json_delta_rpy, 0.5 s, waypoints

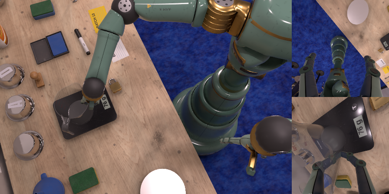R 371 -483 117, 10 -24 -97, -38 89 -26, 0, tips 0 -5 95, 0 4 96. L 399 -10 405, 0 0 -100, 0 -100 0, 83, tips 0 50 96, 0 -49 97. Camera 563 -187 1050, -29 -12 -95, -36 93 -1

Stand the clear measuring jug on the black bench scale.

{"right": {"position": {"x": -0.3, "y": -0.1, "z": -0.5}, "rotation": {"roll": -0.5, "pitch": 0.0, "yaw": -0.4}, "grip": 0.37, "thumb": {"thumb_x": 0.0, "thumb_y": -16.2, "thumb_z": 0.8}, "index": {"index_x": 0.0, "index_y": 16.8, "index_z": 0.3}}, "left": {"position": {"x": -0.1, "y": 0.1, "z": 0.5}}}
